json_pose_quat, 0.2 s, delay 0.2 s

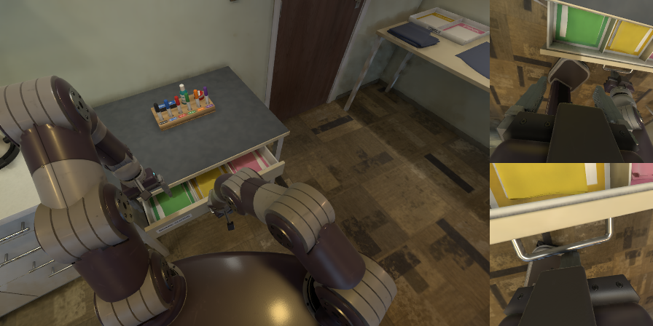R 410 67 707, 24 -12 -96, 48 -85 23, 0. L 348 305 934, -7 -14 -99, 50 -86 9, 92. Base. Head 0 54. Camera 14 2 1616, 58 0 -81, 0 -100 0
{"right": {"position": [0.410, 0.067, 0.707], "rotation": [0.093, 0.955, 0.262, 0.101], "gripper": 0.000}, "left": {"position": [0.348, 0.305, 0.934], "rotation": [0.059, 0.963, 0.257, -0.054], "gripper": 0.092}, "base": [0.000, 0.000, 0.000], "head": [0.000, 0.950]}

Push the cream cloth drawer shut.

{"right": {"position": [0.460, 0.094, 0.706], "rotation": [0.073, 0.953, 0.264, 0.130]}}
